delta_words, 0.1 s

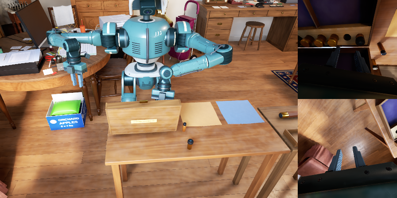R -376 578 930, -3 100 -8, 93 0 -36, 30. L 67 675 809, -8 94 -34, 97 0 -23, 40. Base. Camera 1529, 0 59 81, 100 0 0

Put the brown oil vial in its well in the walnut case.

R right 0 tipaway 0 L right 54 up 2 near 8 cw 6 B500500500
